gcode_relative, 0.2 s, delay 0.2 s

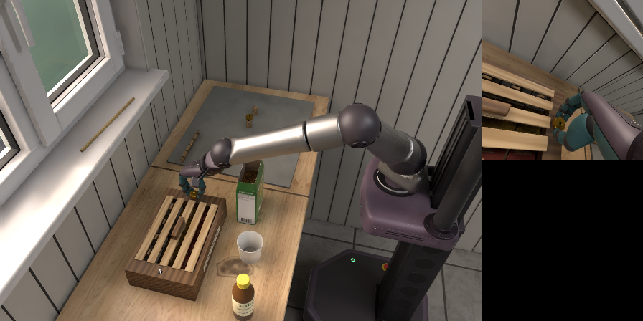R 658 204 104, 0 0 -100, 96 -29 0, 20, tips 15 28 124, 24 62 126, 6 62 125, -10 42 56, -22 42 51. Base. Camera 283 984 1052, 20 -70 -69, -96 -27 -1

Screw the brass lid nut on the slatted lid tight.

G91 G1 X-0.3 Y-1.2 Z-0.8 A-0.3 B-0.2 C-16.2 S4.7
